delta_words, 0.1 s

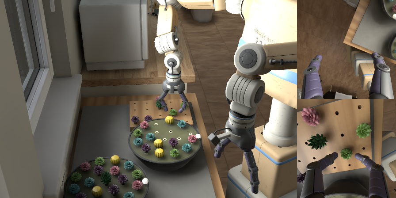R 87 915 1397, 0 100 0, 98 0 -21, 44, tips 0 -30 146, 0 30 146. L 208 682 757, 0 100 0, -47 0 88, 126, tips 0 75 146, 0 -74 147. Base. Camera 982, -1 53 85, 100 2 0

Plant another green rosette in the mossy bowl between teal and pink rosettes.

R down 6 open 1t500501500i500500500 L right 0 B500500500
